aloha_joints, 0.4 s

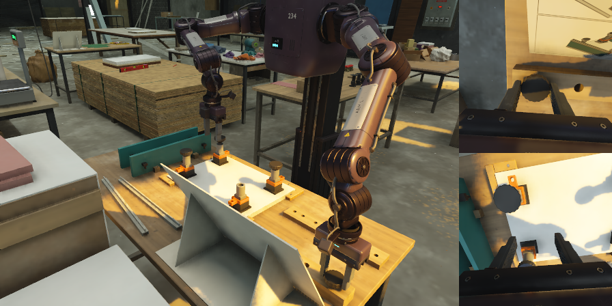R joints 80 33 -103 110 -75 -14 163, 383 -97 173, 0 0 -100, -7 100 0, 63. L joints 69 54 -115 43 -50 19 -84, 465 571 56, 0 0 -100, 13 -99 0, 47. Torso joints 878. Base. Camera 987 887 625, -52 -75 -42, -82 57 1
[1.201, 0.948, -1.999, 0.747, -0.877, 0.340, -1.462, 0.42, 1.403, 0.570, -1.800, 1.919, -1.317, -0.245, 2.839, 0.57, 0.878, 0.000, 0.000, 0.000]

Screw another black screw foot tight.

[1.329, 1.096, -1.926, 1.018, -1.016, 0.186, -1.264, 0.33, 1.509, 0.566, -1.931, 1.965, -1.226, -0.202, 2.280, 0.57, 0.879, 0.000, 0.000, 0.000]
